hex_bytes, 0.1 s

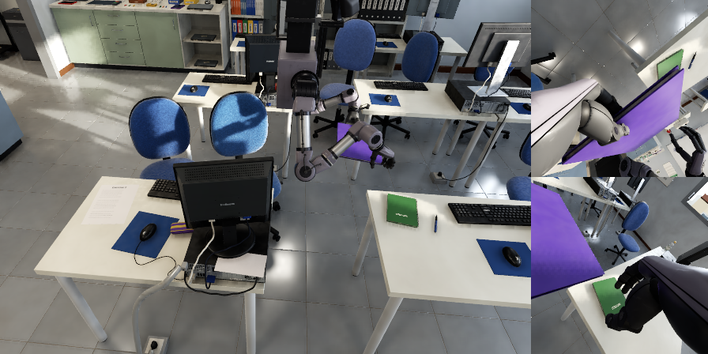R 556 953 1251, 0 100 1, 94 0 35, 47, tips 15 16 124, 23 78 125, 5 78 125, -14 78 122, -35 79 110. L 532 986 1617, -15 -16 -98, 3 -99 15, 6, tips 15 -35 124, 21 -56 126, 5 -56 125, -11 -54 121, -29 -50 109. Base. Camera 1979, 1 64 77, 100 -2 0

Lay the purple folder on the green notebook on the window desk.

80080080080080080083D800800800800800800800800800800800800800800800800800800800800800FFF80080080080080080080080080080080080080080080087E8137F9
